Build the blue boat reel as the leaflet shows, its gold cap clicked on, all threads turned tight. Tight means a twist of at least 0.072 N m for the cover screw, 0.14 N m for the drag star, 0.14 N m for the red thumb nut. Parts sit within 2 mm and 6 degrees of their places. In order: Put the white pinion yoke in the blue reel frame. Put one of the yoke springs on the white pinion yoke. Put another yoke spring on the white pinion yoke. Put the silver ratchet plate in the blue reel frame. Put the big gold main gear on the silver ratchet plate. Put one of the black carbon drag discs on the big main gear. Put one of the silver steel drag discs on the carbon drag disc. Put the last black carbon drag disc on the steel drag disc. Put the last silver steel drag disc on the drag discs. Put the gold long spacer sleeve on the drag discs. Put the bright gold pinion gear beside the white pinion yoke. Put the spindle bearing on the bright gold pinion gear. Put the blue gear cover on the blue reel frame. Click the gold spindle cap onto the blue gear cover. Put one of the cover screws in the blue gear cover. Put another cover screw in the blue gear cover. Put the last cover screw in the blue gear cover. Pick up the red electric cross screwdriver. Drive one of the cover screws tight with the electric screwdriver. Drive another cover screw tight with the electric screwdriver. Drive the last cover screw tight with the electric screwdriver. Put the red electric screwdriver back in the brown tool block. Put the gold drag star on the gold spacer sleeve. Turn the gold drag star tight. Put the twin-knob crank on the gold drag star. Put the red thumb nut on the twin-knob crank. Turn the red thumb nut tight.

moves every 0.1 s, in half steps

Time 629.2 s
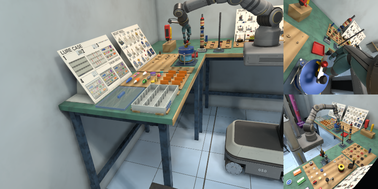C524 R576556601499600503572499570019t513518604i513562605m505537562e631499549

R508474516500430500500
R512488521500394500500
R514494524502376499500
R514498524502368499500
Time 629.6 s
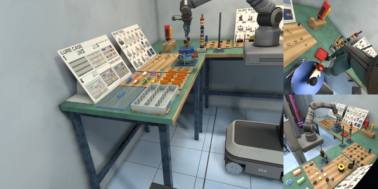C524 R577553604497600502535499594018t513518604i513561605m505537562e640488546

R516500523500364500500
R515500521500364500500
R515500521498364501500
R514500520501374502500
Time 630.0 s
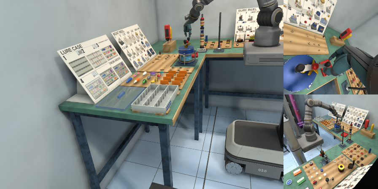C524 R577553608498600499464500593018t513518604i513561605m505537562e656476552

R512496521499386503500
R511494519502400503500
R507492517502430503500
R503492512502460503500
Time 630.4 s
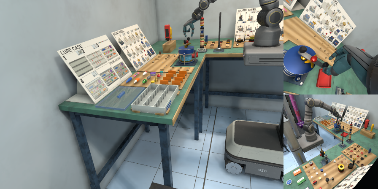C524 R578553610498600498420500560018t513518604i513561605m505537562e664473562

R500496507
hold
R499500503498498501500
hold
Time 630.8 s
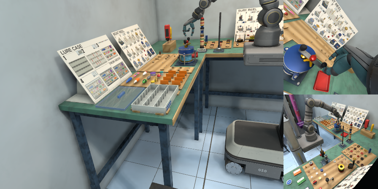C524 R578552610498600498416499554018t513518604i513561605m505537562e665472564

hold
hold
Rt500499500i500501500
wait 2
R501508502
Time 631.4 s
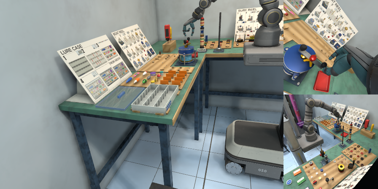C524 R578552610497600498416499554020t512517604i513562605m505537562e665472564

R501516502
R501524502
R499528503
R499530503
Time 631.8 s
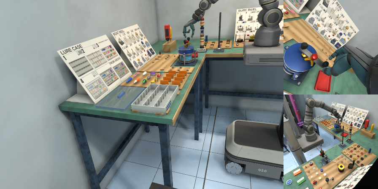C524 R578555610497600498416499554020t512517604i513562605m505537562e664473564

R501528504
R502522503
hold
hold
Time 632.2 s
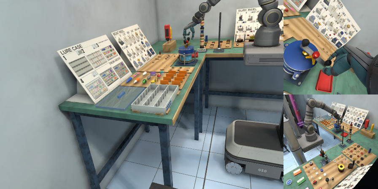C524 R579559611497600498416499554020t512517604i513562605m505537562e662474565

Rt500502500i500498500
Rt500505500i500495500
hold
Rt500504500i500495500
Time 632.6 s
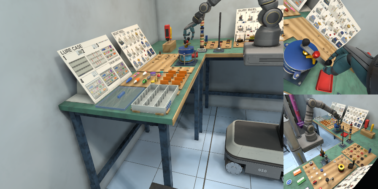C524 R579559611497600498416499554015t513520604i513558605m505537562e662474565

Rt500504500i500495500
Ri500495500
Rt500504500i500495500
Ri500495500
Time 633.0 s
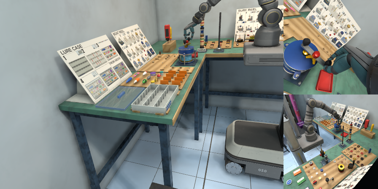C524 R579559611497600498416499554009t513524604i513553605m505537562e662474565

Rt500504500
Rt500502499i500496499
Rt500506498i501493497m500500497
Rt501506498
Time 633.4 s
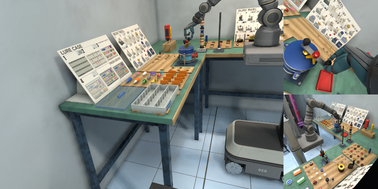C524 R579559611497600498416499554007t513524604i513552605m505537562e662474565

Rt501508498i501492498
Rm500500497
hold
Rm500500497
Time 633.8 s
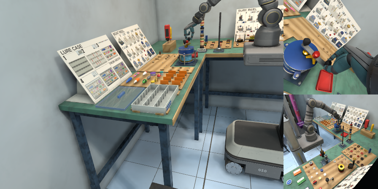C524 R579559611497600498416499554007t513525604i513551606m505537557e662474565

hold
hold
R497500502500494500500m500500498
R495500503500486500500
R492500506500480500500
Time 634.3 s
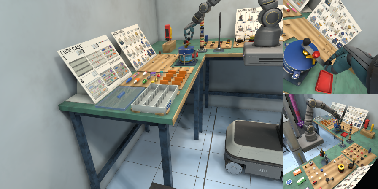C524 R578559611497600498414499550007t513525604i513551606m505537555e662474566

R491500504500478500500
R493500505500482500500
hold
R498500501
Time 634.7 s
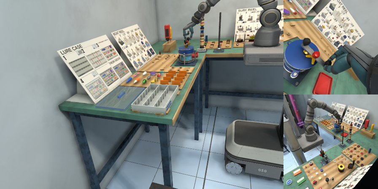C524 R577559611498600498409499542007t513525604i513551606m505537555e662474569

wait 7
Rt500504499i500496499
Rt500501500i500499500
R498500501t500499500i500501500
Rt500498500i500502500
Rt500498500i500502500
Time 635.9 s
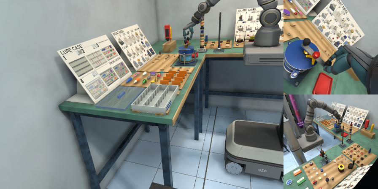C524 R577559611498600498409499542010t512523604i513553606m505537555e662474569

Rt501497500i500503500
R500500500t501494500i500508500m500500502
Rt500495500m500500504
Rt500498500m500500503
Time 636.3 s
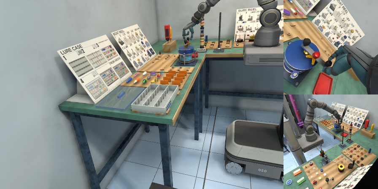C524 R577560611498600498409499542018t513518604i513560606m505537557e662474569

Rm500500505
Rm500500504
Rm500500504
R500488500
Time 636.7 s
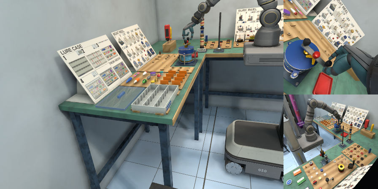C524 R577559611498600498409499542018t513518604i513561606m505537562e662474569

R499462498
R492450481
R479458449
R472488430
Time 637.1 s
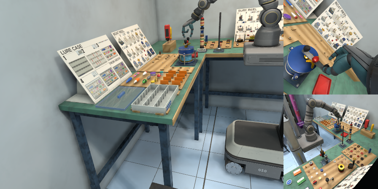C524 R575553607498600498409499542018t513518604i513561606m505537562e664473567

R474524440
R484542465
R494536487
hold
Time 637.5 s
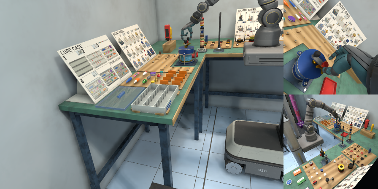C524 R573558601498600498409499542018t513518604i513561606m505537562e662474565

hold
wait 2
R500500500t500502500i500497499
Rt500504500i500494499
Rt500501500i500497500
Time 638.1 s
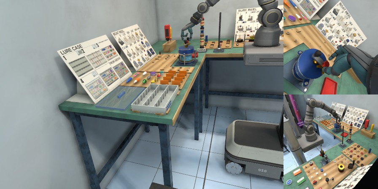C524 R573559601498600498409499542015t513520604i513559605m505537562e662474565

R500496500t500502500i500497500
R501496502500498500500t500499500i500501500
R501500502500474500500
R501508502499448498500
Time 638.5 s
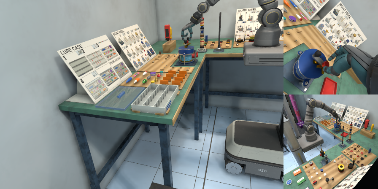C524 R573559600498600498408499540014t513520604i513557605m505537562e662474566

R502512503500422500500
R499508503498398501500
R497500502499380503500
R496496501498366504500
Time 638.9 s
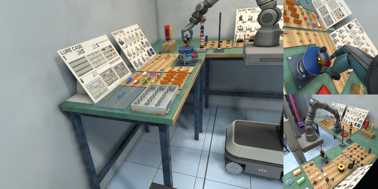C524 R573561600501600498400501493015t513520604i513558605m505537562e662477577

R497496502498360504500t500501500
R499498503497358502500
R502498503497358502500
R502500503498358501500
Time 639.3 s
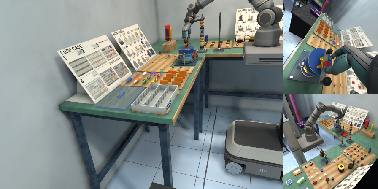C524 R573560598501600498432499427014t513521604i513558605m505537562e655487591

R502502503498358501500
R502504503500358500500
R502506503501364497500
R504506502501396497500
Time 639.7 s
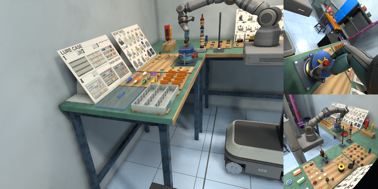C524 R574560598501600499501499400014t513521604i513558605m505537562e641504595

hold
hold
R502500499
hold
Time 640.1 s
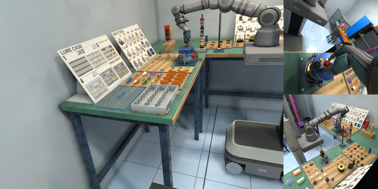C524 R575561598503600499527498404014t513521604i513558605m505537562e635512593

hold
R500502500
R499504498t500502500i500498500
Rt500505500i500496500
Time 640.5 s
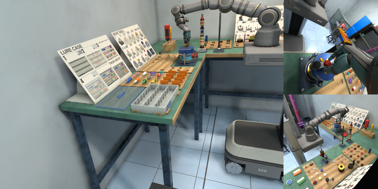C524 R575561598503600499527499404013t513522604i513557605m505537562e635512593

hold
Rt500504500i500496500
Rt500499500i500496500
Ri500496500
Rt501513496i502488496m500500499
Rt503528489i504477489m500500497
Rt504537481i506469481
Ri506470482m500500497
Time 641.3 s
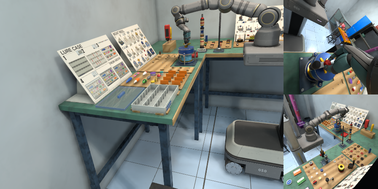C524 R575561597503600499527499404006t512526604i514551605m505537560e635512593

Rt505535482i505470482m500500497
hold
Rm500500497
hold
hold
Rm500500498
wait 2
Rt506534482m500501498
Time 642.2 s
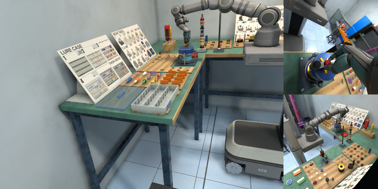C524 R575561597503600499527498404006t512526604i514551605m506538554e635512593

hold
hold
R500496500500534500500
R500496500500568500500
R501496502500598500500e575404514
